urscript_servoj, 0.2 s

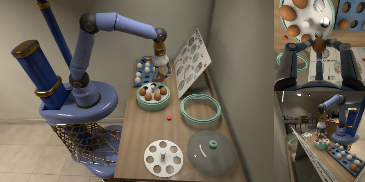R joints -11 22 1 94 0 64 -52, 517 100 152, 0 0 -100, 43 90 0, 36, tips 0 -27 146, 22 13 146, -23 13 147. Torso joints 455. Base. Camera 582 -702 780, -20 71 -67, 98 15 -13
servoj([-0.1976, 0.3903, 0.0196, 1.6345, -0.0031, 1.1201, -0.9044])
rq_move(190)
set_thumb([0.000, -0.027, 0.146])
set_index([0.022, 0.013, 0.146])
set_middle([-0.023, 0.013, 0.147])
set_torso([0.455])
set_base([0.000, 0.000, 0.0000])

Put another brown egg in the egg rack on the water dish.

servoj([-0.1981, 0.4062, 0.0195, 1.6700, -0.0076, 1.0688, -0.9014])
rq_move(216)
set_thumb([0.000, -0.021, 0.145])
set_index([0.013, 0.008, 0.143])
set_middle([-0.013, 0.008, 0.143])
